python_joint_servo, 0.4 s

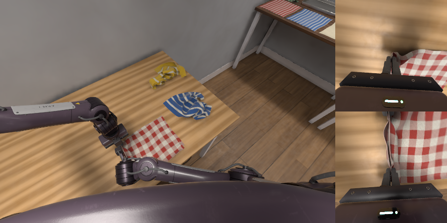R joints 16 5 -75 88 -20 -79 64, 292 127 860, 24 6 -97, 52 -85 8, 3. L joints 74 39 -116 92 -54 -13 -7, 421 199 869, -1 0 -100, 52 -85 0, 3. Torso joints 894. Base. Head -6 57. Camera 125 -6 1591, 54 -5 -84, -10 -100 0
right.servo_j([0.277, 0.084, -1.313, 1.528, -0.343, -1.386, 1.109])
right.gripper.move(0.003)
left.servo_j([1.293, 0.682, -2.024, 1.601, -0.947, -0.232, -0.126])
left.gripper.move(0.003)
torso.move(0.894)
base.move(0.000, 0.000, 0.000)
head.move(-0.099, 0.999)

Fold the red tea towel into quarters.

right.servo_j([0.259, 0.105, -1.280, 1.564, -0.360, -1.372, 1.096])
right.gripper.move(0.006)
left.servo_j([1.294, 0.680, -2.022, 1.599, -0.951, -0.230, -0.125])
left.gripper.move(0.006)
